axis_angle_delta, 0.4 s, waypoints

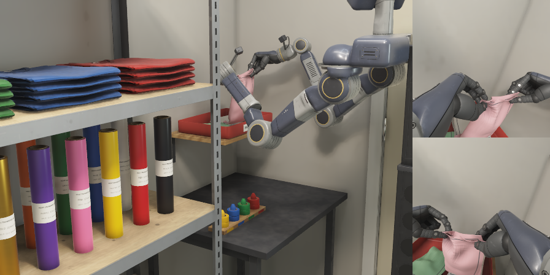R 632 -162 1270, 39 50 -77, 92 -16 37, 0, tips 15 38 125, 23 50 125, 4 50 126, -10 43 56, -22 42 51. L 649 -68 1256, -1 -89 -45, -94 17 -31, 0, tips 15 -42 122, 23 -55 124, 5 -53 124, -10 -43 56, -22 -41 51. Base. Camera -527 1656 1490, 59 -77 -22, -79 -61 -2

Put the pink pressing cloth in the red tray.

right position: -4.5 1.3 -10.0; rotation: 0.16 0.99 0.01 9.6; thumb: 0.3 2.6 -1.1; index: -0.3 -1.2 -0.5; middle: 0.1 -1.0 -0.6; ring: 0.0 0.0 0.0; little: 0.0 0.0 0.0
left position: -4.6 1.2 -9.4; rotation: 0.40 0.87 0.30 8.0; thumb: 0.3 -1.6 -0.8; index: -0.2 0.9 -0.4; middle: 0.0 0.8 -0.4; ring: 0.0 0.0 0.0; little: 0.0 0.0 0.0
base: 0.0 0.0 0.0
